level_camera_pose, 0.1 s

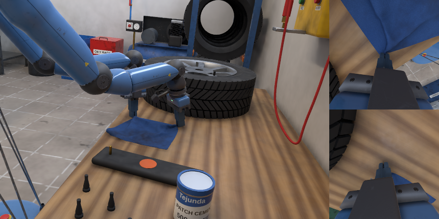R 104 437 1043, 21 97 12, 48 0 -88, 3. L -91 439 1099, 5 99 -9, -86 0 -51, 3. Camera 454, 3 35 94, 100 -9 0
R526609511521597512548500412003 L477610525505599491414500449003

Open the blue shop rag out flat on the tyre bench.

R527610512521597511548499412028 L477610526505599491414500449028
